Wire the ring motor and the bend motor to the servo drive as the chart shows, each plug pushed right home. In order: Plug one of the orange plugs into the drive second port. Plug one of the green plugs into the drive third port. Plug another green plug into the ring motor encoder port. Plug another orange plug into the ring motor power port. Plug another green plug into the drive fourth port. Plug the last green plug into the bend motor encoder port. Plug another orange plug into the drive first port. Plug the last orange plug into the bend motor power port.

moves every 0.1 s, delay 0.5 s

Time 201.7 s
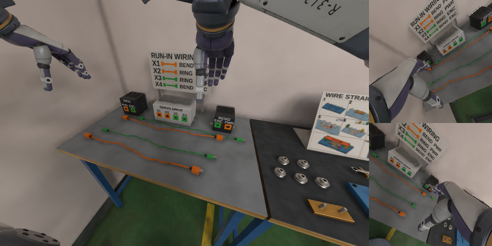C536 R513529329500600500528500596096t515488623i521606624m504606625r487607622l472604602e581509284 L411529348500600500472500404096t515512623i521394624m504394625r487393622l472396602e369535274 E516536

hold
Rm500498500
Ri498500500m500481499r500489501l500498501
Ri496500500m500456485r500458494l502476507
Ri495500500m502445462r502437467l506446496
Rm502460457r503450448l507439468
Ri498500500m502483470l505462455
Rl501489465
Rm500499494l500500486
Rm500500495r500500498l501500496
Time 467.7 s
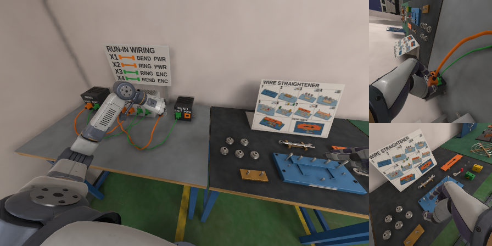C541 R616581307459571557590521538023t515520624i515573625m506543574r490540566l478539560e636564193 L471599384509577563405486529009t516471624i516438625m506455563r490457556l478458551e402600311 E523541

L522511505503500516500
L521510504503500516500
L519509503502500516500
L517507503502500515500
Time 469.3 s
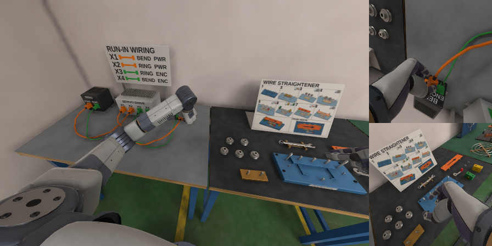C541 R616581307459571557590521538023t515520624i515573625m506543574r490540566l478539560e636564193 L496612390460557572438425524009t515470624i516438625m506455563r490457556l478458551e436594331 E523541

L506504502501498511500
L507506502501498513500
L508508503502498514500
L508509505502498515500
L507510506502498515500
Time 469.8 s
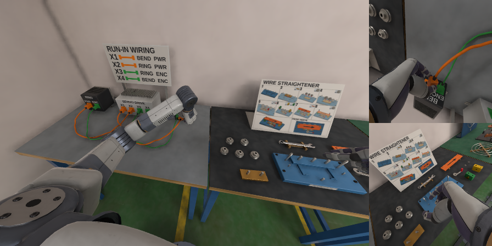C541 R616581307459571557590521538023t515520624i515573625m506543574r490540566l478539560e636564193 L497612390459556572439424524009t515470624i516438625m506455563r490457556l478458551e436594331 E523541

L507511506502498515500
L507512506502498514500
L507512507502498513500
L507513508501498512500
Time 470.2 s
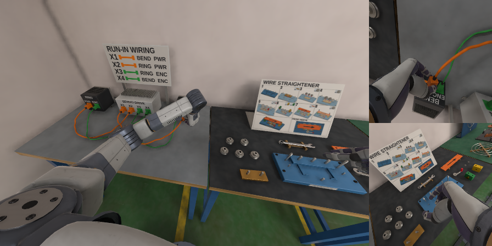C541 R616581307459571557590521538023t515520624i515573625m506543574r490540566l478539560e636564193 L499614391448546572452414521009t515470624i516438625m506455563r490457556l478458551e444592333 E523541

L507514509501499511500
L505513509501499509500
L504511507501499506500
hold
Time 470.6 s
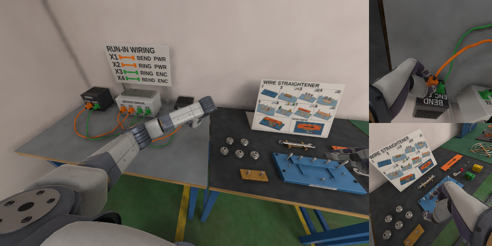C541 R616581307459571557590521538023t515520624i515573625m506543574r490540566l478539560e636564193 L501618393438532571471406517009t515470624i516438625m506455563r490457556l478458551e454591334 E523541

L501502501
L499500500500501500500
hold
L500500500
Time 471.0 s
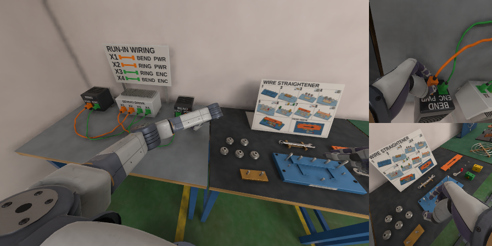C541 R616581307459571557590521538023t515520624i515573625m506543574r490540566l478539560e636564193 L503623397432520570486402515009t515470624i516438625m506455563r490457556l478458551e464590334 E523541

hold
hold
hold
hold
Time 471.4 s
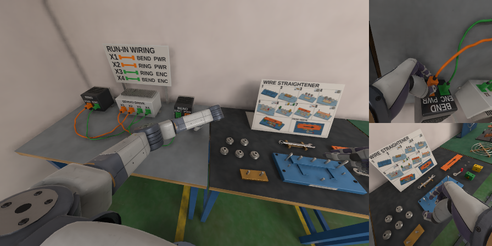C541 R616581307459571557590521538023t515520624i515573625m506543574r490540566l478539560e636564193 L504624398431518570488402514009t515470624i516438625m506455563r490457556l478458551e466590333 E523541

Le502504497
Le505512493
Le507518489
Lt504464483e509520488
Le510519487
Le511518487
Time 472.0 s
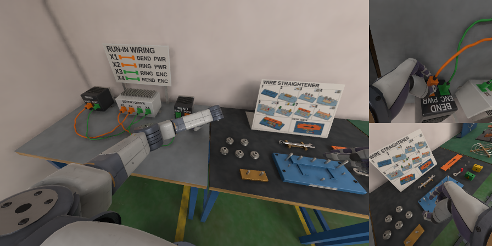C541 R616581307459571557590521538023t515520624i515573625m506543574r490540566l478539560e636564193 L504624398432518571488402514009t515470624i516438625m506455563r490457556l478458551e466590333 E523541

Le513517486
Le511513488
hold
hold
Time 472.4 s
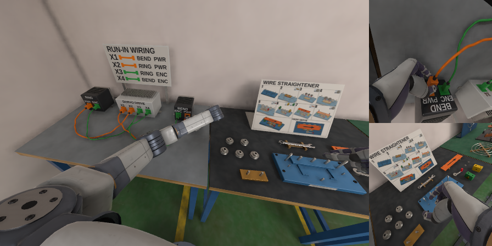C541 R616581307459571557590521538023t515520624i515573625m506543574r490540566l478539560e636564193 L504625398431519570488402514009t515470624i516438625m506455563r490457556l478458551e468596329 E523541

hold
hold
hold
L501500501500499500500
